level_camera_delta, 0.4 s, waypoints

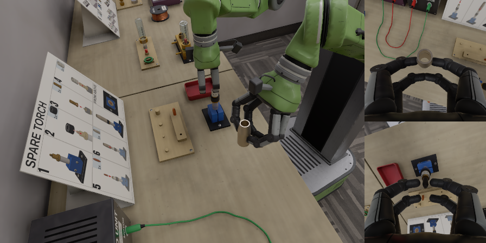R 17 494 560, 1 100 0, 1 0 -100, 16, tips 19 -16 130, 18 16 131, -18 16 131, -18 -16 131. L 88 445 329, -49 83 -27, -48 0 88, 20, tips 18 17 131, 18 -20 131, -18 -5 131, -18 5 131. Base. Camera 640, -9 75 65, 99 12 0

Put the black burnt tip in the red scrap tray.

R508500515500610500501t500499500i500500500m500500500r500500500 L500500500501500500485t500492496i501512495m500512493r500488493 B500500500
